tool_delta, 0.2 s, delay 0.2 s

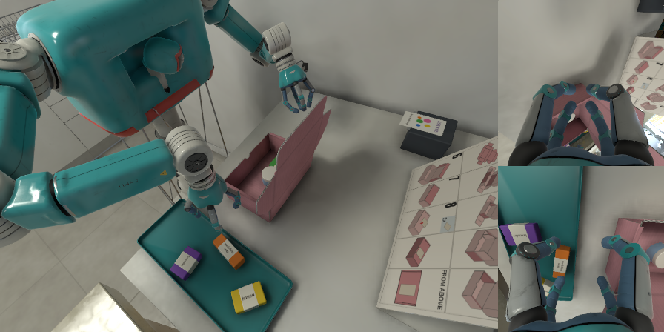R -136 501 291, 1 100 1, 98 -1 20, 80, tips 0 -47 123, 47 0 123, 0 47 123, -46 0 124. L 119 471 629, 33 81 -49, 94 -26 19, 26, tips 0 20 123, 20 0 123, 0 -20 123, -20 0 123. Base. Camera 605, -8 76 64, 99 11 0

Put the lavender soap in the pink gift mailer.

R457440500501499498501t500499500i500500500m500500500r500500500 Lt500500500i500500500m500500500r500500500
